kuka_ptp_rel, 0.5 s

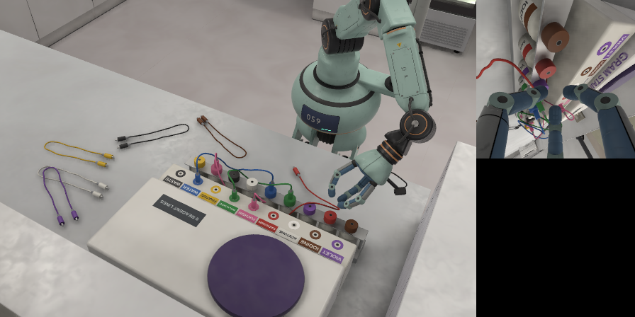R joints -38 36 85 -59 58 93, 582 241 155, 56 -43 -71, 72 -18 67, 24, tips 0 -20 147, 17 10 147, -17 9 147. Torso joints 298. Base. Camera 1360 392 1027, -62 -35 -70, -50 86 1

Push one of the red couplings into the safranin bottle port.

PTP_REL {A1 -0.58, A2 -2.17, A3 -2.80, A4 7.70, A5 6.29, A6 -24.39}
GRIP(24.1)
